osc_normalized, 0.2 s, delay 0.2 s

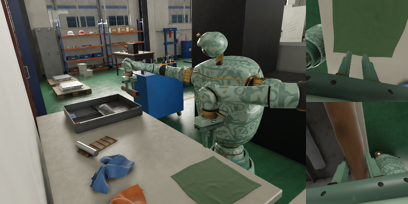R 360 -660 153, -1 0 -100, -100 -2 1, 36. L 440 230 130, 0 0 -100, 99 -15 0, 24. Base. Camera 992 740 570, -48 -81 -32, -85 53 -7

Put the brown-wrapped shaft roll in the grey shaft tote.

[0.000, 0.000, 0.000, 0.000, 0.000, 0.000, 1.00, 0.000, 0.000, 0.000, 0.000, 0.000, 0.000, 0.56, 0.054, -0.017, -0.002]
